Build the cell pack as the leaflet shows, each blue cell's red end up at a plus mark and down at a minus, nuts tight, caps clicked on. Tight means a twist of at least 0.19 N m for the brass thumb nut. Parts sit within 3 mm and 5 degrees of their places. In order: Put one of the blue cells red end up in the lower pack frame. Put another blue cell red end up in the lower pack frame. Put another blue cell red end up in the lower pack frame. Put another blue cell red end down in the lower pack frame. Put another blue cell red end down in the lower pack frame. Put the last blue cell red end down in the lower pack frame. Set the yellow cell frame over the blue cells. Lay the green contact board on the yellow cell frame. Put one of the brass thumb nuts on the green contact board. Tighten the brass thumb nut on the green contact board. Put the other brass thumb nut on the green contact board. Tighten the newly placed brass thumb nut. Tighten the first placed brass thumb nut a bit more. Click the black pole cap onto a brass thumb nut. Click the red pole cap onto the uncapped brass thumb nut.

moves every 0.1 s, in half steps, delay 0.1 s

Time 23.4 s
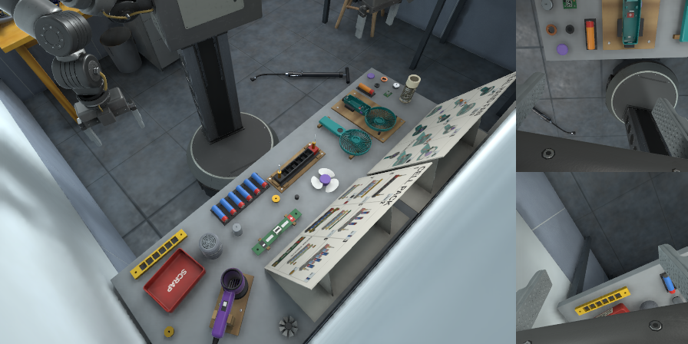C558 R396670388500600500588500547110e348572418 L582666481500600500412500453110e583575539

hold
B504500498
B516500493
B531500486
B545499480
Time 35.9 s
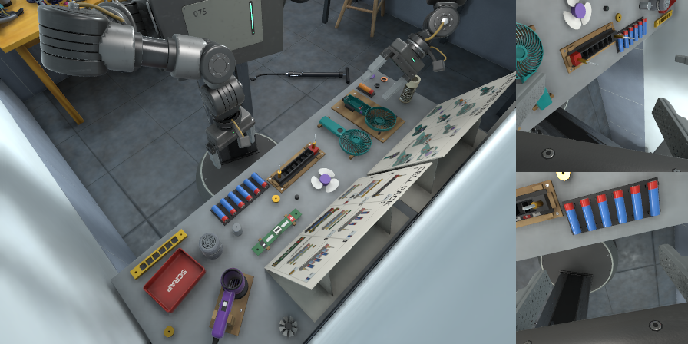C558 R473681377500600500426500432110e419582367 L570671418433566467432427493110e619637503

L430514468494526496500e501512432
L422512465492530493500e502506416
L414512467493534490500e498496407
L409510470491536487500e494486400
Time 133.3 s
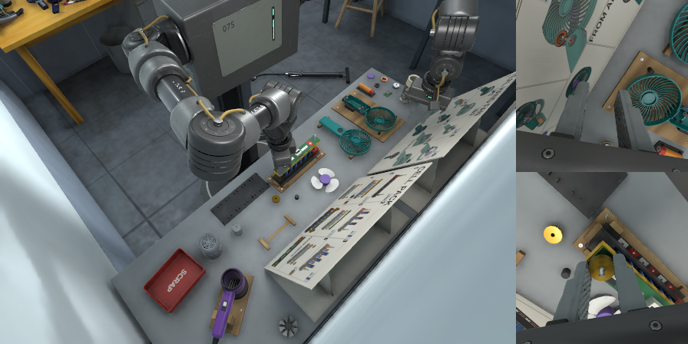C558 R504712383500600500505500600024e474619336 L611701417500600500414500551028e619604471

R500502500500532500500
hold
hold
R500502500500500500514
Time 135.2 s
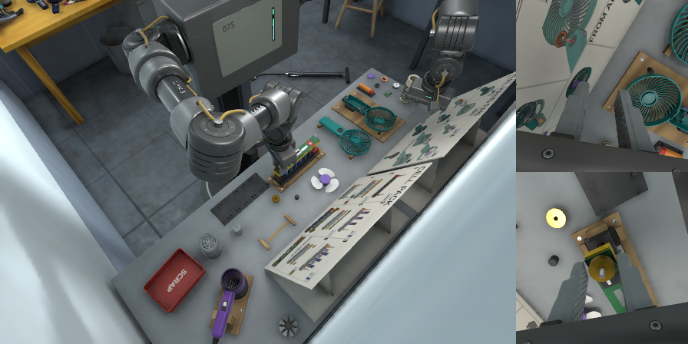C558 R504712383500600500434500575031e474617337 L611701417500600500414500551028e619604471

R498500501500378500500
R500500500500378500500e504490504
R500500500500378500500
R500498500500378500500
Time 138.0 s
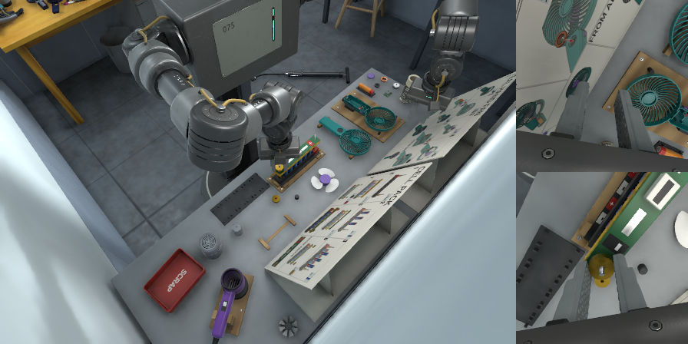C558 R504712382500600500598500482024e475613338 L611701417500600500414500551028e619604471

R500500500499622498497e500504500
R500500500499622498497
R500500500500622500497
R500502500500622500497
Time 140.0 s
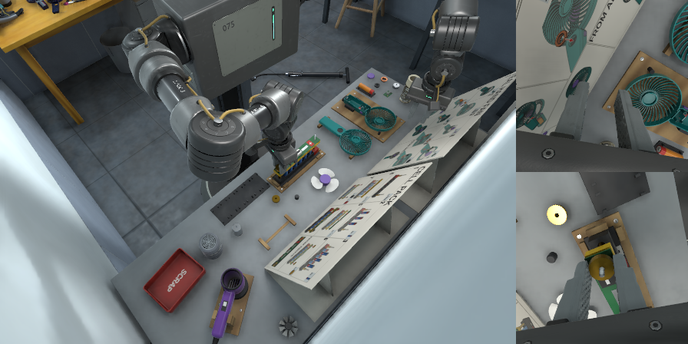C558 R504712383500600500464500593024e474618336 L611701417500600500414500551028e619604471

R499502498500614500497
R499502498500576500497
R497502499500534500497
R498502501500508500497
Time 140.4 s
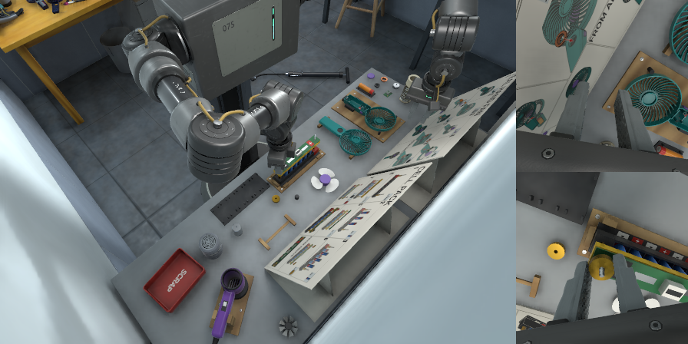C558 R504712383501600500528500596024e474619336 L611701417500600500414500551028e619604471

R498502501500500500497
R500502500500498500497
R500502500500498500497
hold
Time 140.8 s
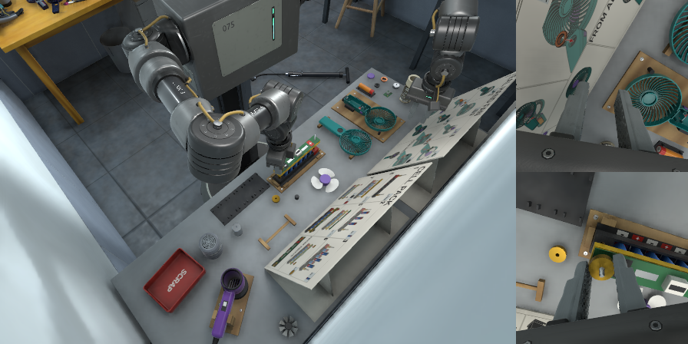C558 R504712383501600500529500596024e474619336 L611701417500600500414500551028e619604471

R500502500500500500507
hold
hold
hold
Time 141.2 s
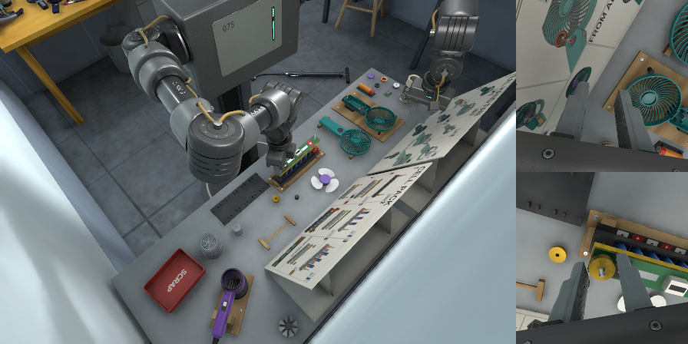C558 R504712383501600500529500596031e474619336 L611701417500600500414500551028e619604471

R498500501500474500500
R498498501500430500500e502490504
R500500500500394500500
R500500500500380500500
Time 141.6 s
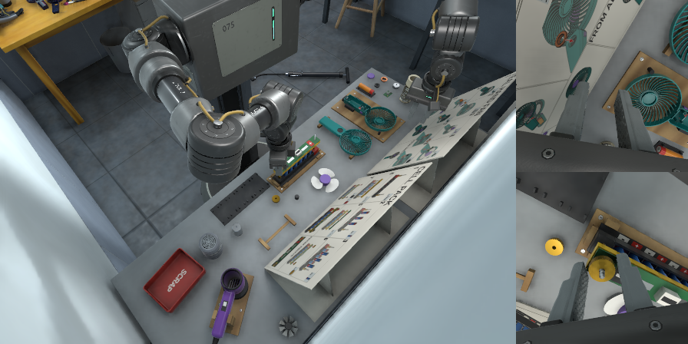C558 R504712383500600500490500600031e474618336 L611701417500600500414500551028e619604471

R500500500500376500500
R500498500500376500500e501490502
R500498500500378500500
R500500500500378500500
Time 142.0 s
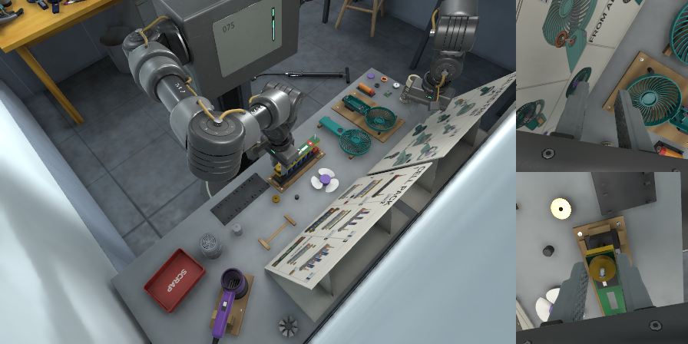C558 R504712383500600501419500559031e474617337 L611701417500600500414500551028e618604471

R498500501500378500500
R500500500500378500500e504492503
R500500500500376500500
R500500500500378500500
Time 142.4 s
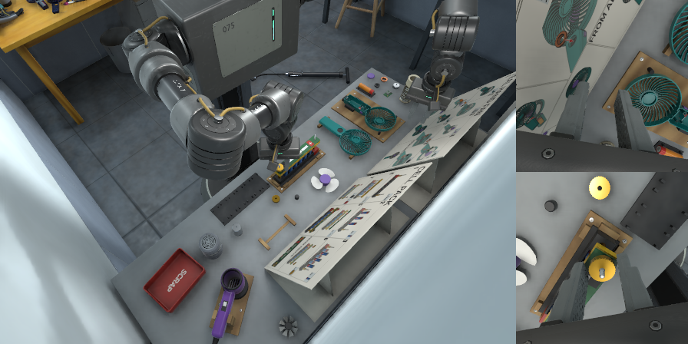C558 R504712382500600500402500480031e474616337 L611701416500600500414500551028e619604471

R498500501500378500500
R500500500500378500500e504490504
R500500500500378500500
R500500500500378500500
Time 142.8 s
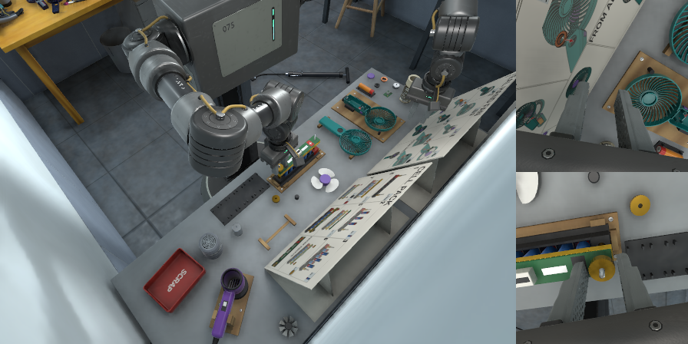C558 R504712383499600500448500414031e475615338 L611701417500600500414500551028e619604471

R500500500500378500500
R499500498502376499500
R499500498502376499500e498492501
R500500500500378500500
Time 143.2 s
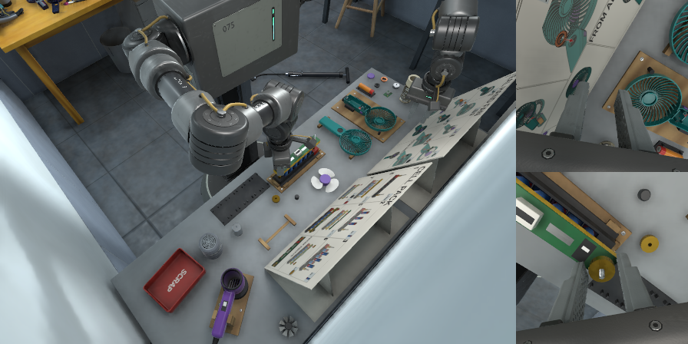C558 R504713382500600500529500404031e475614338 L611701417500600500414500551028e619604471

R501498502500378500500
R498500501500380500500
R500500500500378500500e501492502
R499500498500376500500
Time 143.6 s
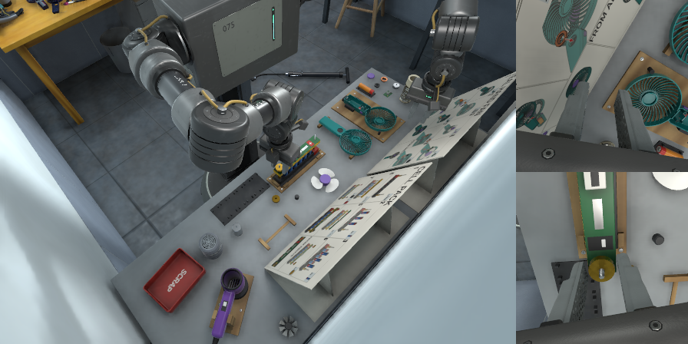C558 R504713383500600499590500456031e476613338 L611701417500600500414500551028e619604471

R500498500500376500500
R500498500502378499500
R500500500500378500497e501494502
R500500500500378500497
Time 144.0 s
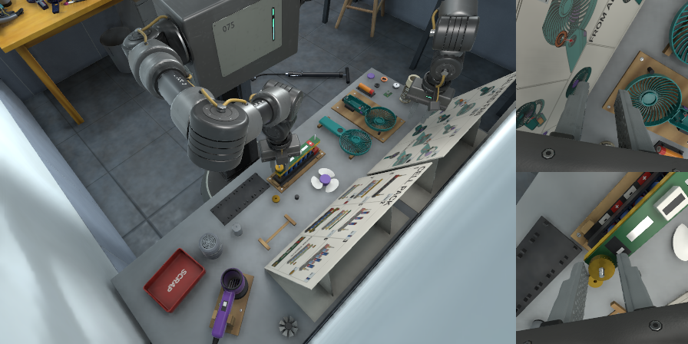C558 R504712382501600500593500537027e475612338 L611701417500600500414500551028e619604471

R500500500500426500497
R498500501501516502500
R498500501500588500497
R500500500500618500500e500502500
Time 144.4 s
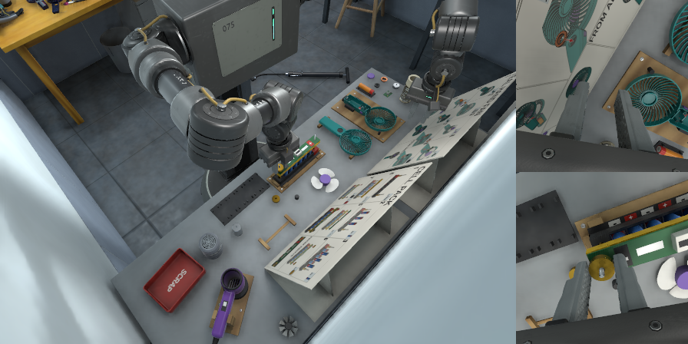C558 R504712383500600500590500543024e475612338 L611701417500600500414500551028e619604471

R500500500500622500497
R500500500500624500497
R500500500500624500497
R500500500500624500497e500502500
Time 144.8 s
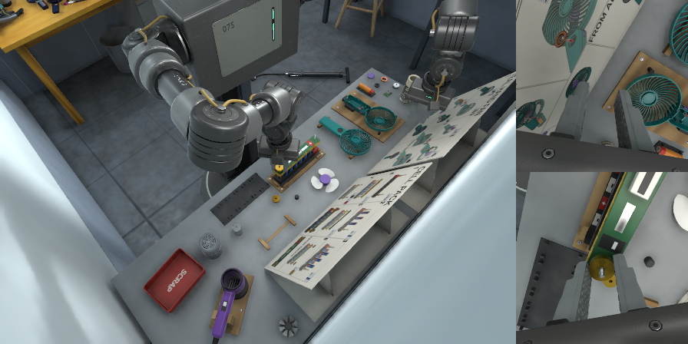C558 R504712383500600500592500462024e475613338 L611701417500600500414500551028e619604471

R500500500500622500497
R500500500500622500497
R500500500500622500497
R500500500500622500497e500504500
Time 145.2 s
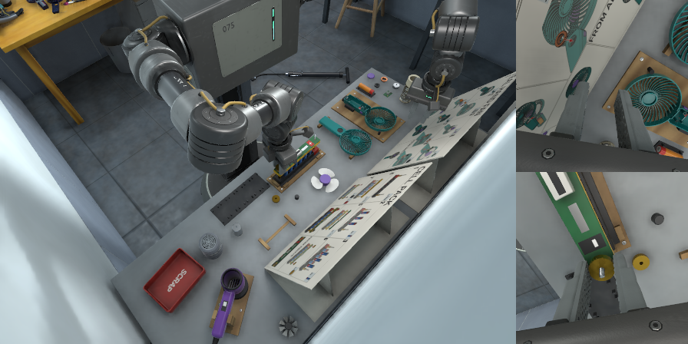C558 R504712383500600500534500406024e475614338 L611701417500600500414500551028e619604471

R500502500500624500497
R500502500500622500497
R500502500500622500500
R500502500500624500500e500502500
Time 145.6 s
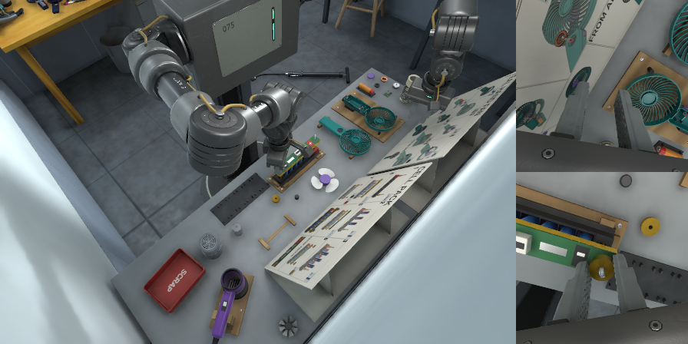C558 R504712383500600500453500412024e474616337 L611701417500600500414500551028e619604471

R500502500498622501497
R500502500498622501500
R499502498500624500500
R499502498500624500500
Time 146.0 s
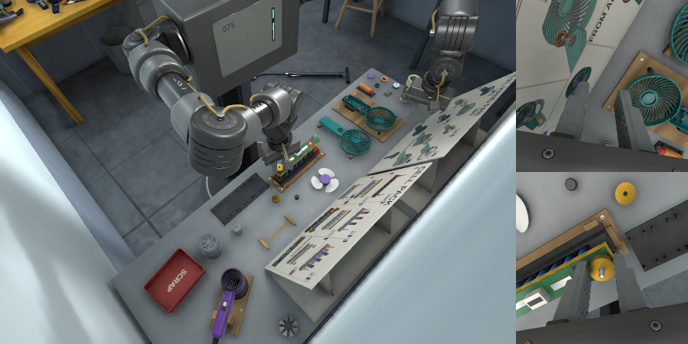C558 R504712383500600500403500475024e474616337 L611701417500600500414500551028e619604471

R499502498500624500500e500502500
R499502498500622500500
R499502498500622500497
R500502500500622500497
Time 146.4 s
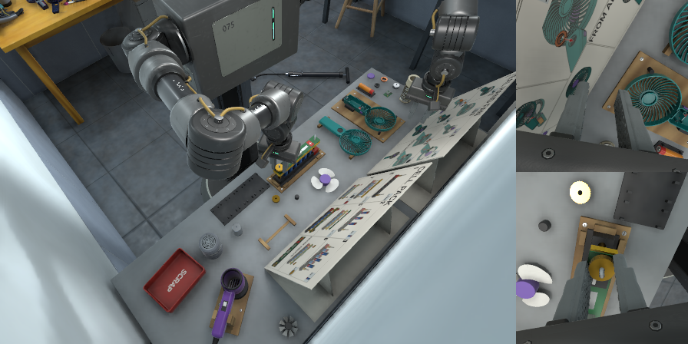C558 R504713383500600501416500555024e474617337 L611701417500600500414500551028e619604471

R500502500500622500497
R500502500500624500497e504502503
R500502500500624500497
R500502500500622500497
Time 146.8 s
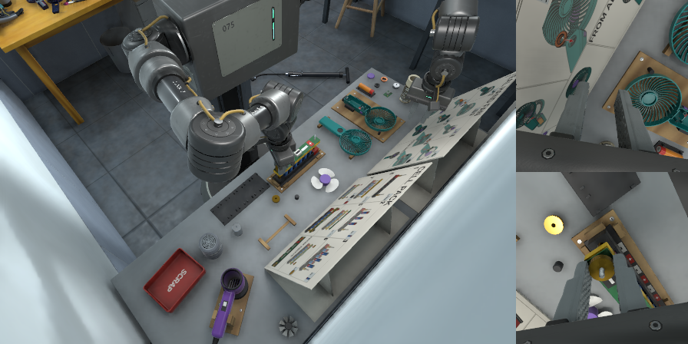C558 R504713383501600500484500599024e474618336 L611701417500600500414500551028e619604471

R500502500501598502500
R500502500501554502500
hold
hold
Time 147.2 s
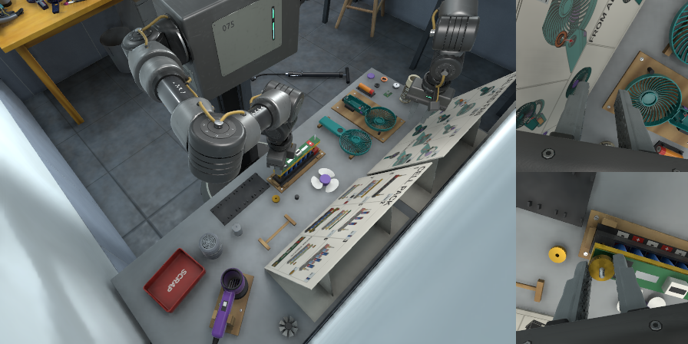C558 R504713383500600500529500596024e474619336 L611701417500600500414500551028e619604471

hold
R500502500500498500515
R500502500499498498507
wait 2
R498500501500476500500
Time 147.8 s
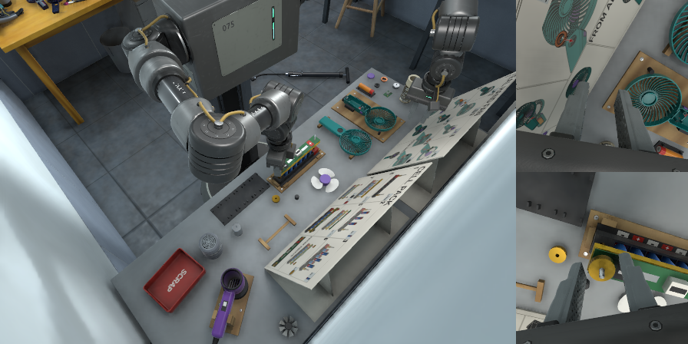C558 R504713383501600500528500596031e474619336 L611701417500600500414500551028e619604471

R498498501500432500500
R500498500500398500500e502492504
R500498500500384500500
R500500500500382500500
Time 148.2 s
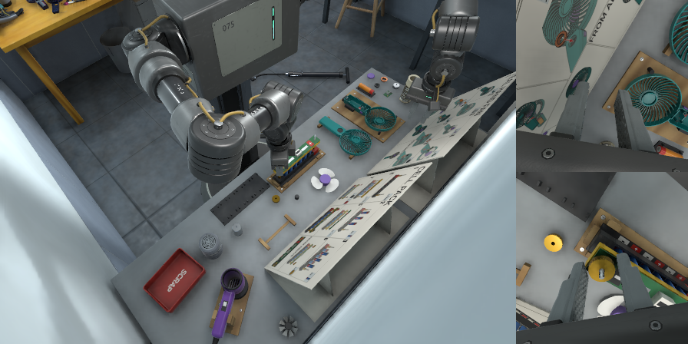C558 R504713383501600500481500598031e474618336 L611701417500600500414500551028e619604471

R500500500500382500500
R500500500500380500500e501492502
R500500500500382500500
R500500500500380500500
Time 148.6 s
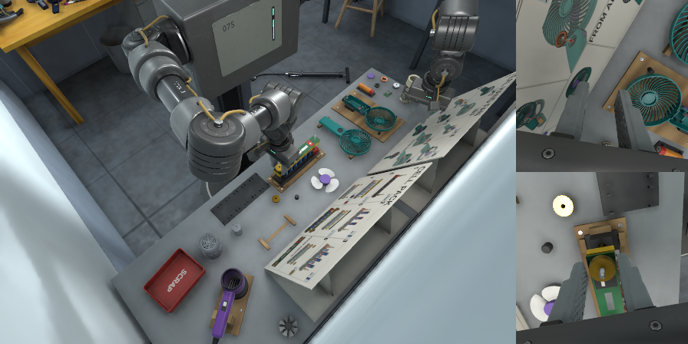C558 R504713383500600501416500554031e474617337 L611701417500600500414500551028e619604471

R500498500500382500500
R498498501500382500500e505490506
R498500501500380500500
R500500500500382500500
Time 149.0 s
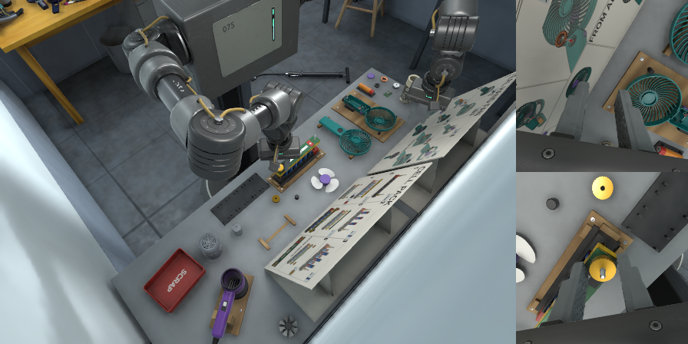C558 R504712383500600500403500477031e475616337 L611701416500600500414500551028e619604471

R500500500500380500500
R499500498500382500500e501492502
R500500500500380500500
R500500500500382500500
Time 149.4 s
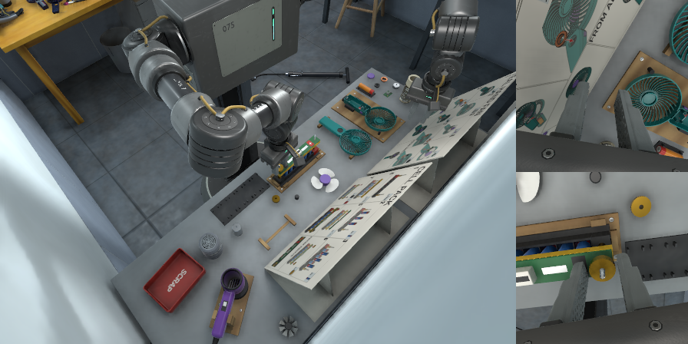C558 R504713382499600500450500414031e475615338 L611701417500600500414500551028e619604471

R500498500500382500500
R500498500500382500500e504492503
R500500500500380500500
R500500500502380499500
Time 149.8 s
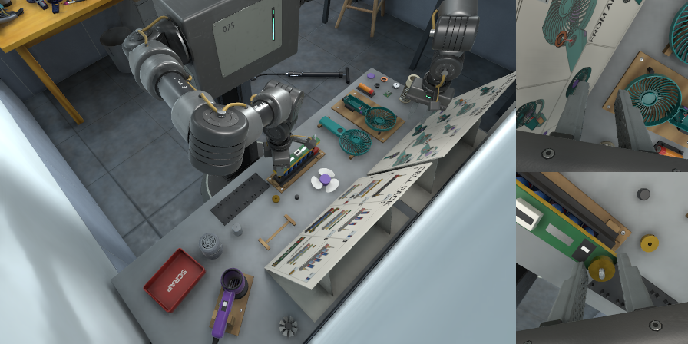C558 R504712383499600499528500404031e476614338 L611701417500600500414500551028e619604471

R498500501502382499500e499494503
R500498500500382500500
R500500500500380500500
R500500500500380500500
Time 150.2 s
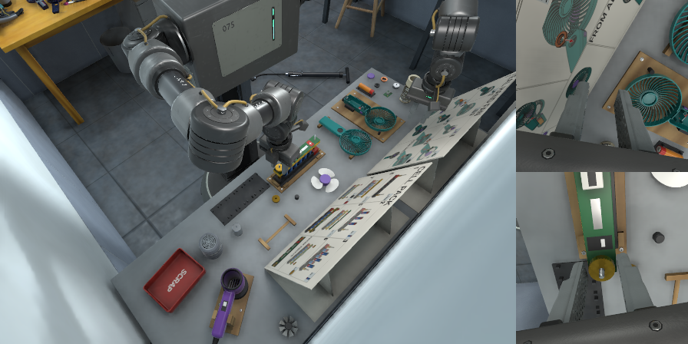C558 R504712383500600499589500454031e476613338 L611701417500600500414500551028e619604471

R500500500500382500500
R500500500500382500497e501492502
R500500500500382500497
R500498500500430500500
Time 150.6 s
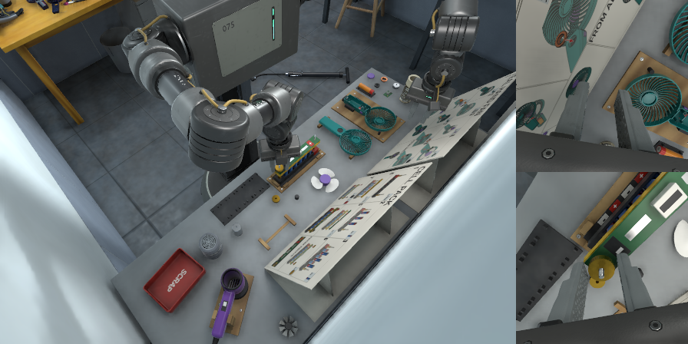C558 R504713383500600500595500532031e476612339 L611701416500600500414500551028e619604471

R498498501500516500500
R498500501500586500497
R500502500500614500500e503502501
R500500500500620500497
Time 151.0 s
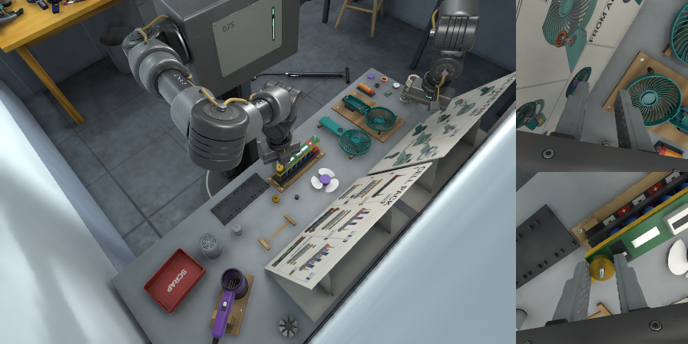C558 R504712383500600500598500518025e476613338 L611701417500600500414500551028e619604471

R500500500500618500500
R500500500500620500497
R500500500500618500497
R500500500500620500497e496500497
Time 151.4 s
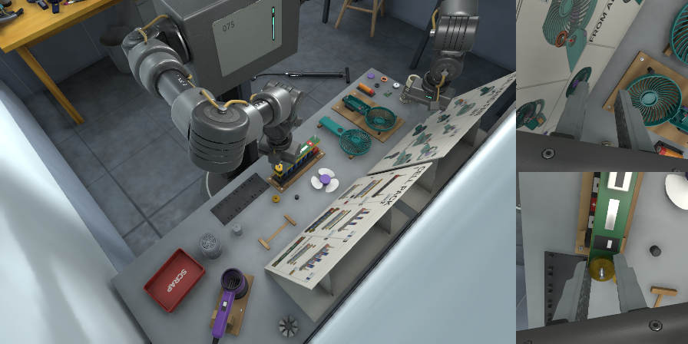C558 R504713383500600500581500441024e476614338 L611701417500600500414500551028e619604471

R500500500500618500497
R500500500500620500497
R500500500500618500497
R500500500500620500497e499502498
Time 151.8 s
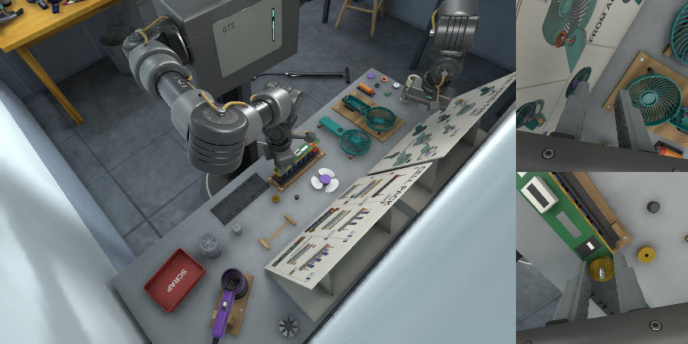C558 R504713383500600500513500401024e475615338 L611701417500600500414500551028e618604471

R500500500500620500497
R500500500498620501500
R500500500498618501497
R500500500500618500500
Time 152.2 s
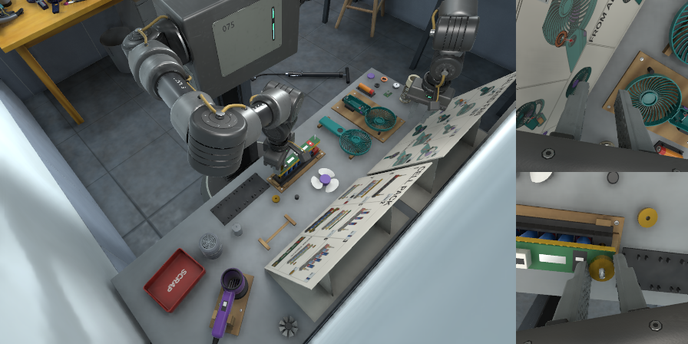C558 R504713383499600500437500422024e475616337 L611701417500600500414500551028e619604471

R500500500500618500500e496502497
R500500500500620500500
R500500500500618500500
R500500500498618501500
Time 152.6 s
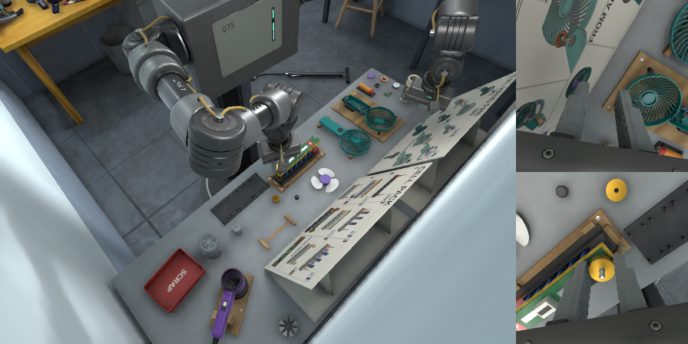C558 R504713383500600501400500492024e474617337 L611701417500600500414500551028e619604471

R500500500498618501497e503502501
R500500500500620500500
R500500500500620500500
R500500500500620500500e500504500
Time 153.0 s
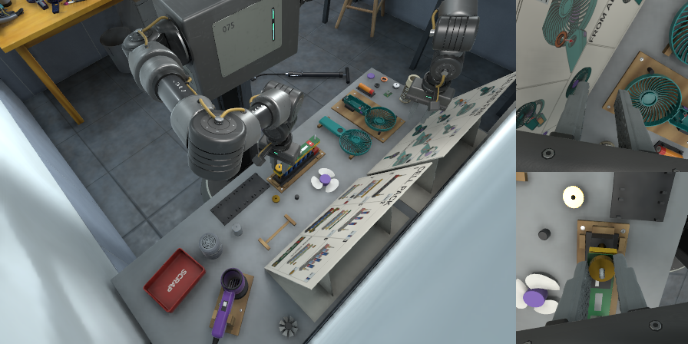C558 R504713383500600500425500566024e474618336 L611701417500600500414500551028e619604471

R500500500500618500500
R500500500500620500500
R500500500500620500500
R500500500500594500497e501500502
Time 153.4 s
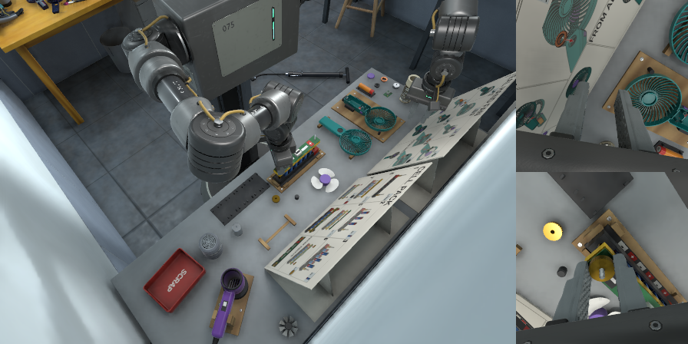C558 R504713383500600500496500600024e474619336 L611701417500600500414500551028e619604471

R500500500500552500497
R500500500500518500497
hold
hold
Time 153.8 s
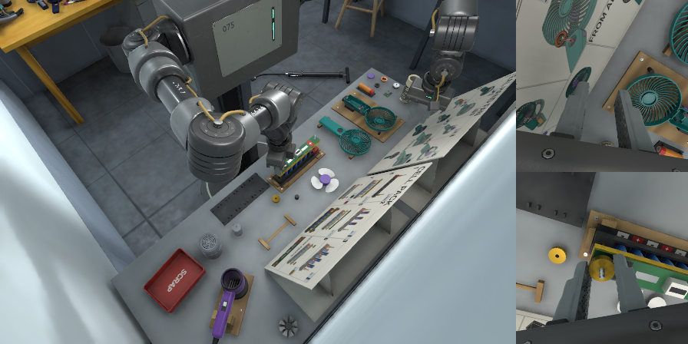C558 R504713383500600500529500596024e474619336 L611701417500600500414500551028e619604471

R500500500500498500497
R500500500500498500497
R500500500500500500497
hold
R500500500500500500497
R500500500500500500497
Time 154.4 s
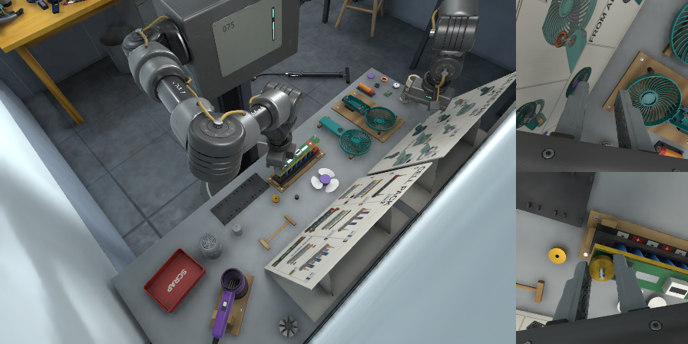C558 R504713383500600500528500596024e474619336 L611701417500600500414500551028e619604471

R500500500500500500508
hold
hold
hold
R500486500
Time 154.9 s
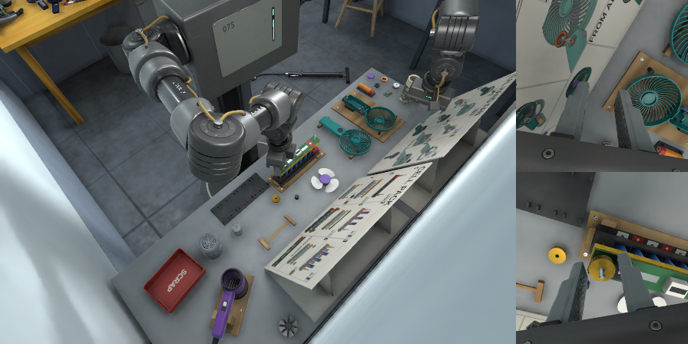C558 R504713383500600500528500596032e474619336 L611701417500600500414500551028e619604471

R500462500
R499448498500498500504e492442506
R498454496500494500500e489444505
R496466488500478500500
